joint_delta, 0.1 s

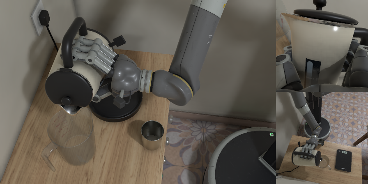R joints 64 71 30 105 23 -98 17, 631 -487 224, 70 -72 3, -19 -15 97, 128, tips 0 -87 174, 30 64 178, 0 64 178, -30 65 179. Torso joints 929. Camera 817 41 886, -34 -46 -82, -80 60 0

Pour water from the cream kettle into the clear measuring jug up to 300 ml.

R496490496507506503484485t500531506i500482500m500484500r500489500
